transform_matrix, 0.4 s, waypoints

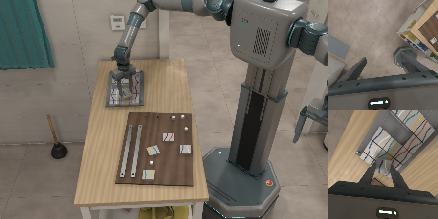R 418 -591 77, 0 0 -100, -97 26 0, 54. L 539 487 477, 0 0 -100, 0 -100 0, 128. Base. Camera 1397 626 1262, -56 -52 -65, -68 73 0
right matrix: -0.257 -0.966 -0.001 0.418 -0.966 0.257 0.003 -0.591 -0.002 0.002 -1.000 0.077; gripper: 0.054
left matrix: 1.000 0.000 -0.002 0.539 0.000 -1.000 -0.001 0.487 -0.002 0.001 -1.000 0.477; gripper: 0.128
base: 0.000 0.000 0.000

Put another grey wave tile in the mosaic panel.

right matrix: -0.634 -0.774 -0.003 0.381 -0.774 0.634 -0.004 -0.713 0.005 -0.001 -1.000 0.074; gripper: 0.046
left matrix: 1.000 0.000 -0.003 0.539 0.000 -1.000 -0.001 0.487 -0.003 0.001 -1.000 0.477
